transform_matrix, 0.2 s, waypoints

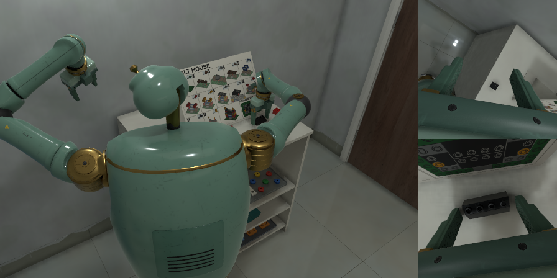R 638 -451 20, 0 0 -100, 45 -89 0, 81. L 508 268 318, 43 0 -90, 61 -74 29, 73. Base. Camera -614 73 926, 77 -17 -61, -21 -98 2
right matrix: 0.894 0.449 0.002 0.638 0.449 -0.894 -0.002 -0.451 0.001 0.003 -1.000 0.020; gripper: 0.081
left matrix: 0.664 0.608 0.434 0.508 0.675 -0.738 0.001 0.268 0.321 0.292 -0.901 0.318; gripper: 0.073
base: 0.000 0.000 0.000

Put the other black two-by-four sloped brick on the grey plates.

right matrix: 0.894 0.449 0.002 0.638 0.449 -0.894 -0.002 -0.451 0.001 0.003 -1.000 0.019; gripper: 0.027
left matrix: 0.664 0.608 0.434 0.507 0.675 -0.738 0.001 0.268 0.321 0.292 -0.901 0.318
